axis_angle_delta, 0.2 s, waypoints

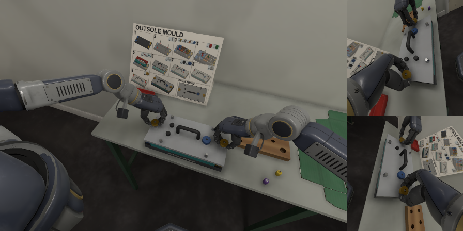R 461 -34 76, 0 0 -100, 41 91 0, 21, tips 16 29 124, 24 64 126, 6 65 125, -10 43 56, -22 42 51. L 462 236 77, 0 0 -100, -52 85 0, 21, tips 15 -29 124, 23 -66 125, 6 -64 124, -10 -43 56, -22 -42 51. Base. Camera 106 28 604, 60 22 -77, 34 -94 0

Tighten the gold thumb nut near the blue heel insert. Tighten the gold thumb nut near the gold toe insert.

right position: 0.0 0.0 -0.1; rotation: 0.00 0.00 -1.00 20.0; gripper: 0.6; thumb: 0.1 1.7 -0.5; index: -0.2 -1.1 -0.3; middle: 0.0 -1.0 -0.4; ring: 0.0 0.0 0.0; little: 0.0 0.0 0.0
left position: 0.0 -0.1 0.0; rotation: 0.00 0.00 -1.00 20.0; gripper: 0.6; thumb: 0.1 -1.9 -0.6; index: -0.1 1.3 -0.3; middle: 0.0 0.9 -0.3; ring: 0.0 0.0 0.0; little: 0.0 0.0 0.1
base: 0.0 0.0 0.0
